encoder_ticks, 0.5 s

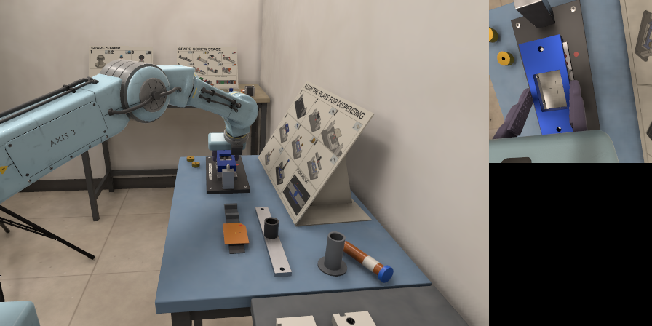R joints 41 68 1 45 12 54 110, 689 -459 61, 50 1 -87, 1 -100 0, 53. Torso joints 544. Camera -252 -386 436, 92 -10 -39, -10 -99 2
2517,2825,2060,2560,2179,2666,3294,53,544

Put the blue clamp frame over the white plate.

2518,2837,2063,2559,2186,2653,3291,44,544
